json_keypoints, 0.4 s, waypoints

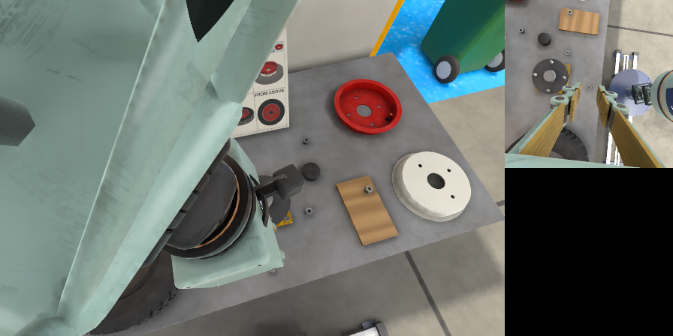R 501 -107 1118, -12 -27 -96, -95 29 4, 34. Base. Camera 450 -39 1575, 35 -23 -91, -52 -85 1
{"arm": {"points": [515.1, -75.4, 1232.7, 526.7, -115.3, 1116.9, 474.8, -99.3, 1118.9]}, "base": [0.0, 0.0, 0.000]}

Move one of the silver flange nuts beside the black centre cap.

{"arm": {"points": [491.2, -69.6, 1232.4, 507.7, -112.1, 1118.1, 455.2, -97.8, 1118.2]}, "base": [-0.2, -0.1, 0.000]}
